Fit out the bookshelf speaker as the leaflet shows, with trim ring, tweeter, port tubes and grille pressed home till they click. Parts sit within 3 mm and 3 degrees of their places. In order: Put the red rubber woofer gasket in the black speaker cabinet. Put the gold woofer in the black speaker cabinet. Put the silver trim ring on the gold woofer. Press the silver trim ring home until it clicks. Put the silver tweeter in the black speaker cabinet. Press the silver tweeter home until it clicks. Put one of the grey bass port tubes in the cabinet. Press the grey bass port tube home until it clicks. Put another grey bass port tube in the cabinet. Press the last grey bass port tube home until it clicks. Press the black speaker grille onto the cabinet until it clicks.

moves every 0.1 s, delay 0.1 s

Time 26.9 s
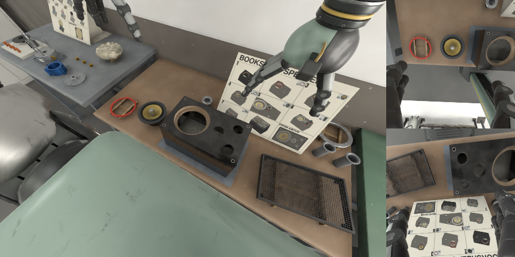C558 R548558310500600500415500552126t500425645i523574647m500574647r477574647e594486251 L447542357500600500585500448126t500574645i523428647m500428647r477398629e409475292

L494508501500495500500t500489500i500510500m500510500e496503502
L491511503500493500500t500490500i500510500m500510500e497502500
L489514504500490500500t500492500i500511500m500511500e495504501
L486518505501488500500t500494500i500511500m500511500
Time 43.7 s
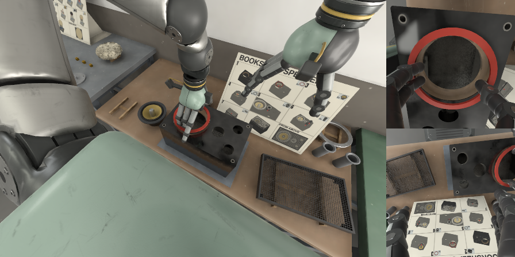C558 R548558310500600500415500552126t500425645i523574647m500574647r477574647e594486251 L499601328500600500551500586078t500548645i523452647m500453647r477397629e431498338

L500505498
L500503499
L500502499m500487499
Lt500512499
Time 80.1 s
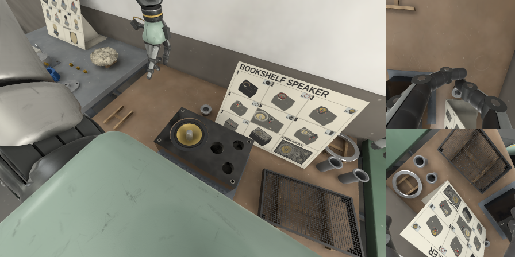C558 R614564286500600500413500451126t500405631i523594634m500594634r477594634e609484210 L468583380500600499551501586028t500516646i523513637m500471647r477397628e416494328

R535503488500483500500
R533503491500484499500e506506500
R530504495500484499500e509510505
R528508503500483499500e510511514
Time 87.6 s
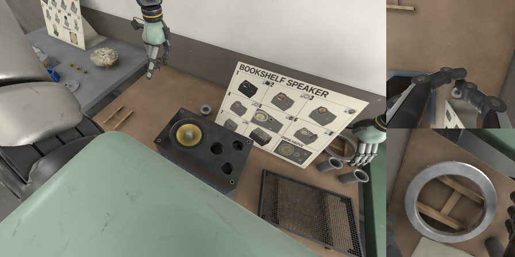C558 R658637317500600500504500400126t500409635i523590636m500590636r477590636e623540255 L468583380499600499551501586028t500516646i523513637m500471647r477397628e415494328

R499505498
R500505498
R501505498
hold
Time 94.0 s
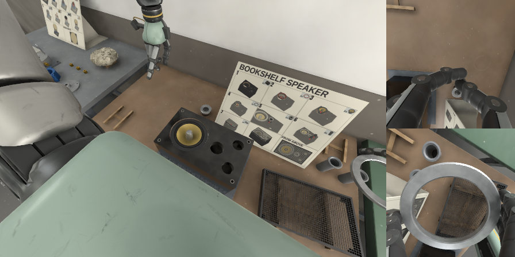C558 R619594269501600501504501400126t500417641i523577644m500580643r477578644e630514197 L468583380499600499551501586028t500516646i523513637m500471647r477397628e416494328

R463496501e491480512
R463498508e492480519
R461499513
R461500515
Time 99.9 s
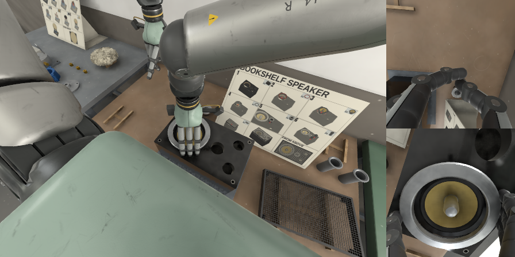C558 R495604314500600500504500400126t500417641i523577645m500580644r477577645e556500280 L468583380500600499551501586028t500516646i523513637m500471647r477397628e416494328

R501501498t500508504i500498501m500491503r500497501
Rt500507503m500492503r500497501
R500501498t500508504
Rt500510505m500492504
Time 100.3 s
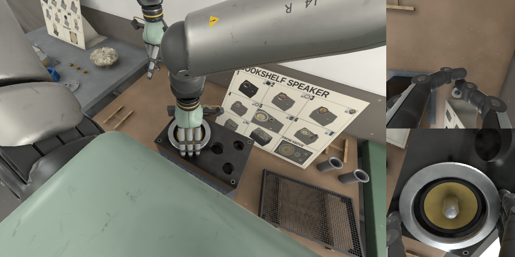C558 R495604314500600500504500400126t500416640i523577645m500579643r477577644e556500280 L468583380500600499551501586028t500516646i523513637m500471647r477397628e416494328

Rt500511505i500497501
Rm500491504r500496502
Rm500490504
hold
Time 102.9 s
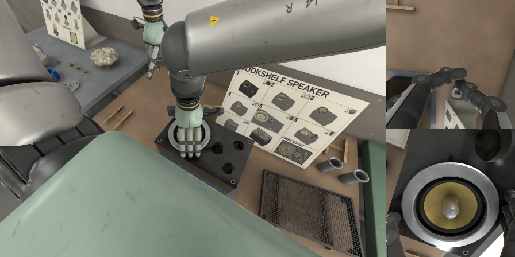C558 R495604314500600500504500400126t500414638i523585640m500585640r477585641e556500280 L468583380500600499551501586028t500516646i523513637m500471647r477397628e416494328

R500490499
R500492499
R500494498
hold
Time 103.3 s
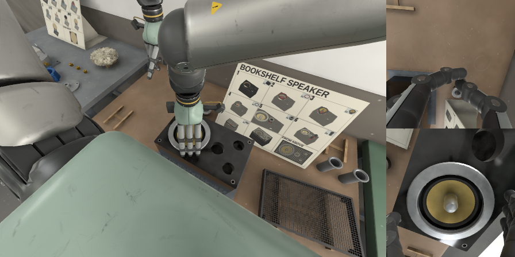C558 R495600314500600500504500400126t500414638i523585641m500585640r477585641e556498279 L468583380500600499551501586028t500516646i523513637m500471647r477397628e416494328

hold
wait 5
Rt500500501i500496503m500497502r500495503
Rt500504503i500492505m500494504r500491505
Rt500508505i500489506m500490506r500488506
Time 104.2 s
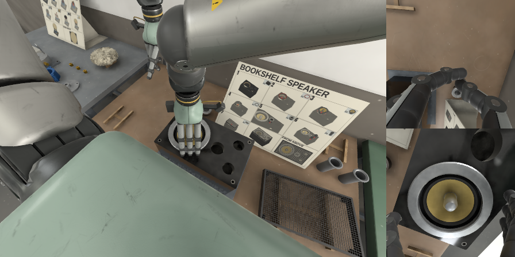C558 R495599313500600500504500400126t500414638i523583642m500584641r477583642e556498279 L468583380500600499551501586028t500516646i523513637m500471647r477397628e416494328

Rt500511506i500488504m500489505r500488504
Rt500512505i500488502m500488504r500488502
Rt500510503i500489501m500489502r500494501
Rt500508502i500495500m500494501r500495500
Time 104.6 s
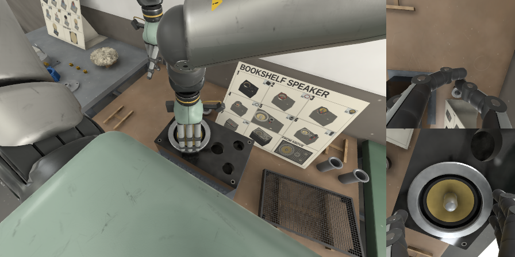C558 R495599313500600500504500400126t500424644i523569647m500571646r477568647e556498279 L468583380500600499551501586028t500516646i523513637m500471647r477397628e416494328

Rt500505500i500496500m500495500r500496500
Rm500496500
Rt500503500
Rt500504500
Rt500501501i500499500
Rt500506501i500497500m500497500r500497500
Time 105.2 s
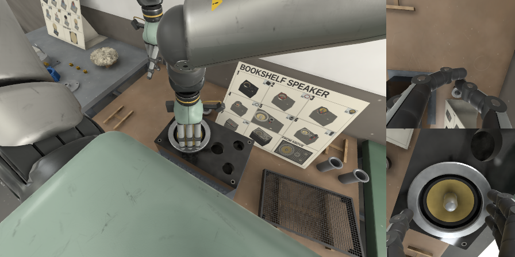C558 R495599313500600500504500400112t500433646i523562647m500563647r477563647e556498279 L468583380500600499551501586028t500516646i523513637m500471647r477397628e416494328

Rt500501500i500501500m500500499r500501500
Rt500504500i500499500m500499500r500499500
Rt500500499i500502500m500502500r500502500
hold
Rm500501500
hold
R501500498
hold
R500501498
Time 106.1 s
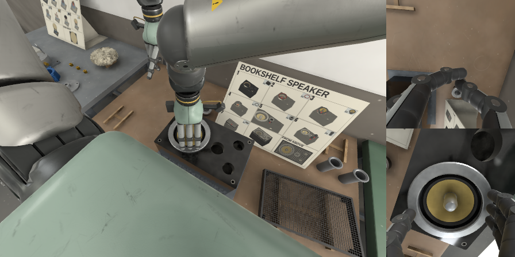C558 R495599313500600500504500400110t500435645i523563647m500563647r477564647e557498279 L468583380500600499551501586028t500516646i523513637m500471647r477397628e416494328

R500502499
R500502499
R500502498
hold
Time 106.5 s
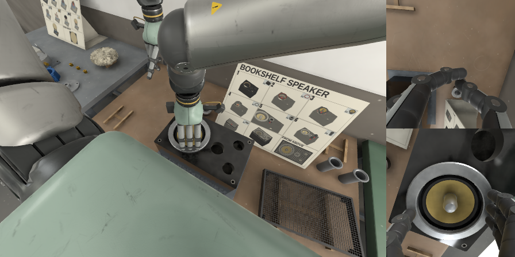C558 R495600313500600500504500400110t500435645i523563647m500563647r477564647e556499279 L468583380500600499551501586028t500516646i523513637m500471647r477397628e416494328

R501501497
R501501498
R501502499
R501503499
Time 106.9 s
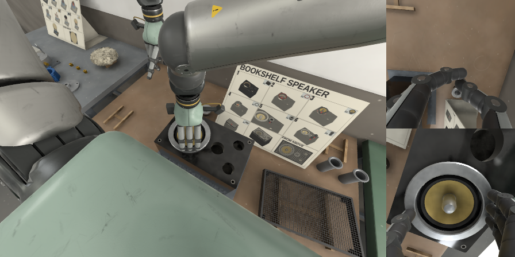C558 R495601313500600500504500400111t500435645i523563647m500563647r477564647e557499279 L468583380500600499551501586028t500516646i523513637m500471647r477397628e416494328

R501504499
R501504499r500500499
R501505499r500499499
R501506499
R501507499i500499500
R501508499
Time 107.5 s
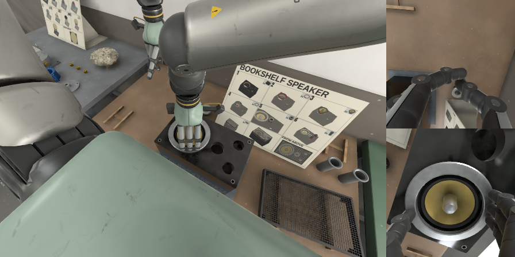C558 R495601314500600500504500400111t500435645i523565646m500564646r477563646e556499280 L468583380500600499551501586028t500516646i523513637m500471647r477397628e417494328

R501509499t500499500r500501501
R501510499
R501511499
R501512499i500498501
Ri500497501m500498501
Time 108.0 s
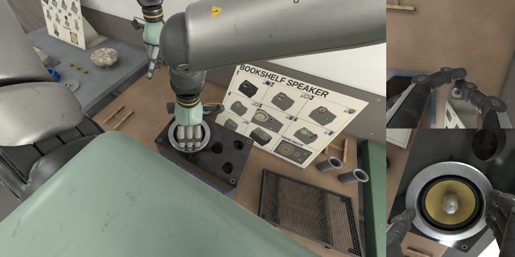C558 R495601314500600500504500400111t500436645i523565646m500565646r477564646e557500280 L468583381500600499551501586028t500516646i523513637m500471647r477397628e416494329

R500500499m500497501
Rt500498501i500496501
Ri500499500m500499500
hold
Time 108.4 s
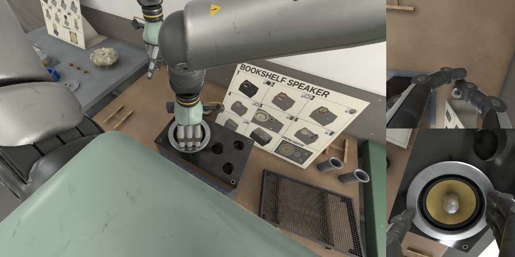C558 R495601314500600500504500400111t500435645i523563647m500563647r477564647e556499279 L468583380500600499551501586028t500516646i523513637m500471647r477397628e417494328

Rt500500499i500501500
hold
R501499498m500501500
R501495497r500499500
R501489497
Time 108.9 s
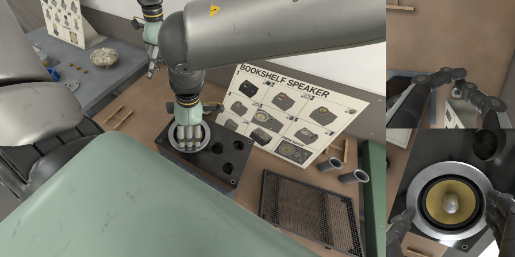C558 R495601314500600499504499400111t500434645i523563647m500563647r477564647e556499279 L468583380500600499551501586028t500516646i523513637m500471647r477397628e417494328

R500484498
R501478498
R504473498t500500501
R511474495500501500500
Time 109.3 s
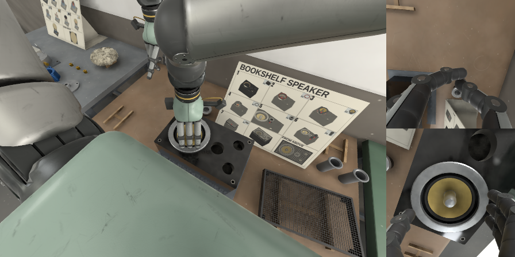C558 R495595313500600500504500400111t500435644i523564647m500564647r477563647e557496277 L468583380500600499551501586028t500516646i523513637m500471647r477397628e416494328

R521480491500504500500
R532488487500507500500
R538494486500508500500
R542498485500508500500e537497486
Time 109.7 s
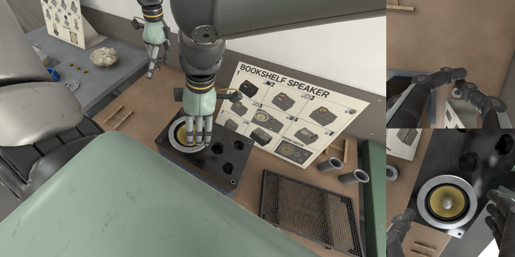C558 R504586310500600500498500400111t500434645i523564647m500564647r477563647e566491272 L468583380500600499551501586028t500516646i523513637m500471647r477397628e417494328

R542500484500508500500e536498484
R542501484500508500500
R542501485500508499500
R542501485499508499500
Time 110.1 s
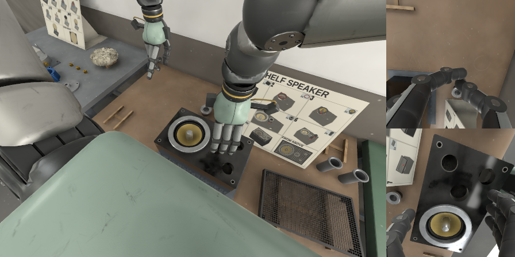C558 R522586304500600500486500401111t500435645i523564647m500564647r477563647e583491265 L468583380500600499551501586028t500516646i523513637m500471647r477397628e416494328

R541501483499508500500
R542500483500508500500
R542499485500508500500e529502472
R542498485500508500500
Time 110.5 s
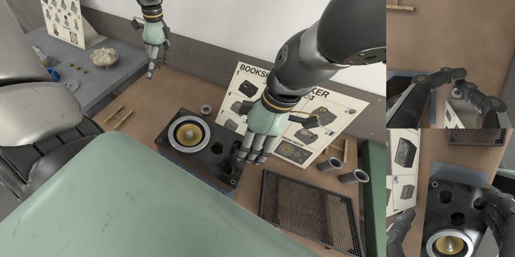C558 R540587298500600500474500403111t500435645i523564647m500564647r477563647e599493255 L468583380500600499551501586028t500516646i523513637m500471647r477397628e416494328

R542497483500508499500
R542497483500508499500
R542498485500509500500
R539499486500508500500e516502469
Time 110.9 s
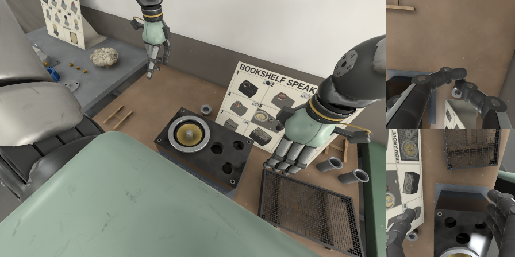C558 R559586291500600500462500407111t500435645i523564647m500564647r477563647e611495240 L468583380500600499551501586028t500516646i523513637m500471647r477397628e416494328

R534498487500507499500e507494470
R528498488500506499500e506497475
R522499490500505500500e507503483
R518500492500503500500
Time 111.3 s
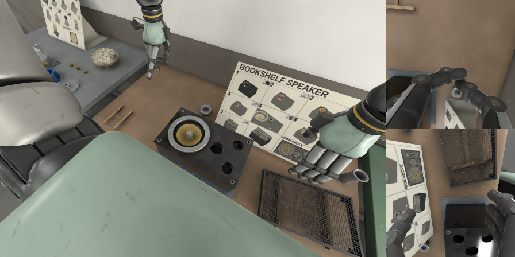C558 R575585286500600500452500413111t500435645i523564647m500564647r477563647e618495225 L468583380500600499551501586028t500516646i523513637m500471647r477397628e416494328

R512500495500502499500
R507499497
hold
hold
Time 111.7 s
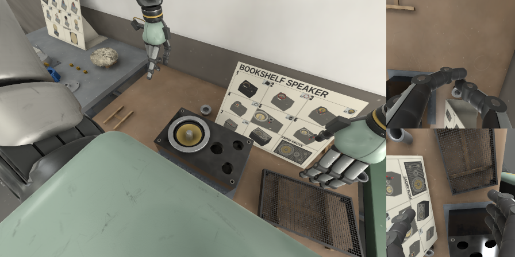C558 R579586284500600500449500414111t500435645i523564647m500564647r477563647e619496223 L468583380499600499551501586028t500516646i523513637m500471647r477397628e416494328

hold
hold
B499496499
B495486498
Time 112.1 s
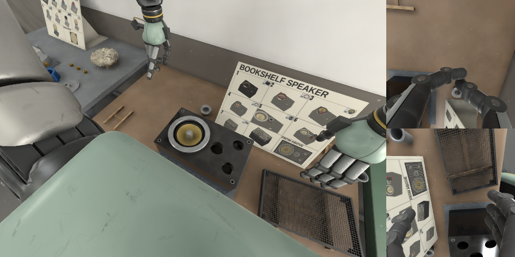C558 R579585284501600500449500414111t500435645i523564647m500564647r477563647e619496223 L468583380500600499551501586028t500516646i523513637m500471647r477397628e416494328

B489472496
B484460494
B481451492
B480447492
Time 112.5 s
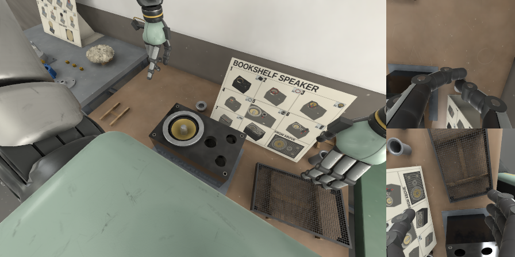C558 R580585283501600500449500414111t500435645i523564647m500564647r477563647e621496220 L468584379500600499551501586028t500516646i523513637m500471647r477397628e417494326

B481449492
B483455493
B487468495
B492480497
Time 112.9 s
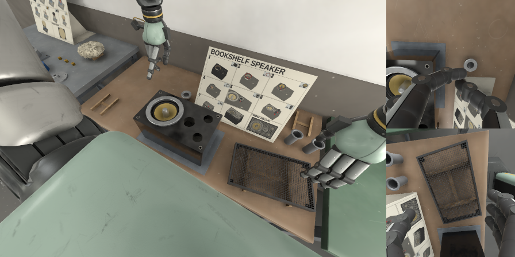C558 R579586285500600501449501414111t500435645i523564647m500564647r477563647e618496224 L467583381499600500551501586028t500516646i523513637m500471647r477397628e415494329

hold
hold
hold
hold
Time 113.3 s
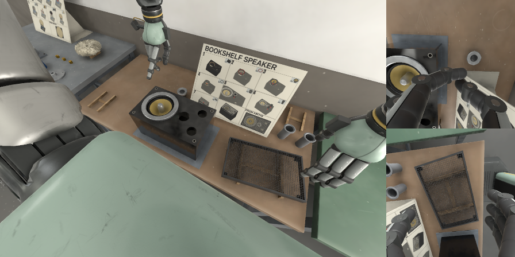C558 R579586285500600500449500414111t500435645i523564647m500564647r477563647e619496224 L467583381499600499551501586028t500516646i523513637m500471647r477397628e416494329

hold
hold
hold
hold
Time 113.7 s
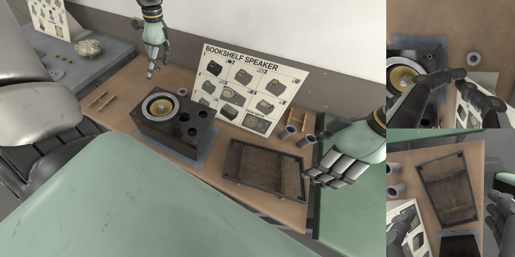C558 R579585284501600500449500414111t500435645i523564647m500564647r477563647e619496223 L468583380500600499551501586028t500516646i523513637m500471647r477397628e416494328

hold
hold
Lt500501500i500498501m500499500r500501500
Lt500513504i500483510m500490503r500506505
